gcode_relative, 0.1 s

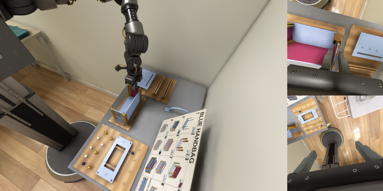R 336 -154 516, 0 0 -100, 0 -100 0, 110. L 380 449 126, 0 0 -100, -12 99 0, 18. Camera 676 56 735, -29 50 -82, 85 53 2

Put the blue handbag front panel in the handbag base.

T2 G91 G1 X0.1 Y-0.1 Z5.7
